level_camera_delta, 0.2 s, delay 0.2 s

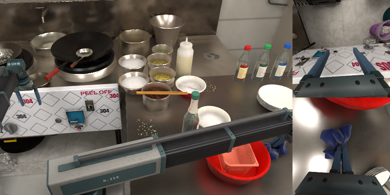R 571 835 708, -10 95 28, -31 -30 90, 3. L -632 845 1006, 0 100 0, -100 0 -10, 80. Camera 863, 0 63 78, 100 0 0

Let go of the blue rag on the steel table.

R500501500498500499527 L500500500500500500500
